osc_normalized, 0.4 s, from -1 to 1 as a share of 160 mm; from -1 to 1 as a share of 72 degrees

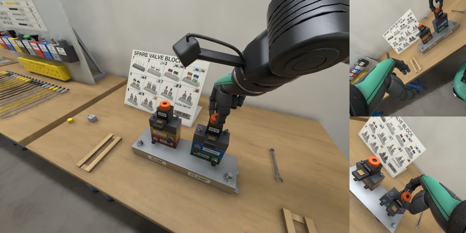R 407 -148 222, 0 -1 -100, 97 -23 0, 24, tips 13 28 124, 24 66 125, 6 69 125, -10 41 57, -21 41 52. L 269 330 302, -1 0 -100, -86 50 1, 55, tips 15 -12 124, 24 -81 125, 6 -82 126, -9 -40 66, -22 -39 59. Base. Camera 185 -10 425, 75 -10 -65, -11 -99 3

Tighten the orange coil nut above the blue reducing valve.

[-0.011, -0.008, -0.003, 0.006, 0.004, 0.565, 0.34, -0.001, -0.063, 0.009, 0.003, 0.047, 0.004, 0.000, 0.045, 0.005, 0.001, 0.001, 0.006, -0.003, -0.003, 0.007, 0.000, 0.000, 0.000, 0.000, 0.000, 0.000, -0.14, 0.000, 0.000, 0.000, 0.000, 0.000, 0.000, 0.000, 0.000, 0.000, 0.000, 0.000, 0.000, 0.000, 0.000, 0.000, 0.000, 0.000, 0.000]
